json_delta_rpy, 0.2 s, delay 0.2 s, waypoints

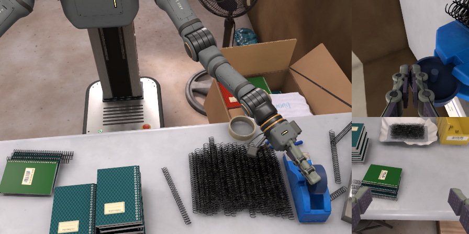R 539 -316 260, 77 0 -64, 0 -100 0, 106. L 828 533 132, 85 45 -27, -36 12 -93, 3. Camera 1208 161 880, -62 6 -78, 10 99 0

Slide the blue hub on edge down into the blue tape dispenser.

{"right": {"position": {"x": 0.0, "y": 0.1, "z": 0.0}}, "left": {"position": {"x": -0.3, "y": 0.5, "z": -7.9}, "rotation": {"roll": 0.6, "pitch": 0.4, "yaw": -0.5}, "grip": 0.00}}
